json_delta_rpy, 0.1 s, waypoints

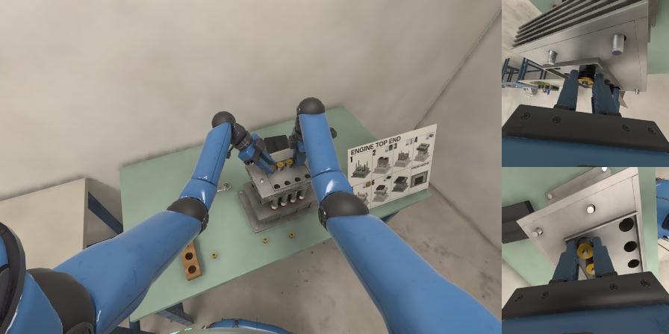R 689 -66 254, 1 0 -100, -94 -33 -1, 26. L 635 32 260, -10 -70 -70, 99 -13 -1, 25. Base. Camera 116 11 923, 60 10 -79, 17 -99 0

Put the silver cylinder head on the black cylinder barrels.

{"right": {"position": {"x": -8.5, "y": 0.7, "z": 15.9}, "rotation": {"roll": -0.1, "pitch": 0.9, "yaw": 0.5}, "grip": 0.00}, "left": {"position": {"x": -7.0, "y": 2.9, "z": 11.8}, "rotation": {"roll": 0.1, "pitch": 0.2, "yaw": -0.4}, "grip": 0.00}, "base": {"forward": -0.1, "left": -0.1, "turn_left": 0.0}}
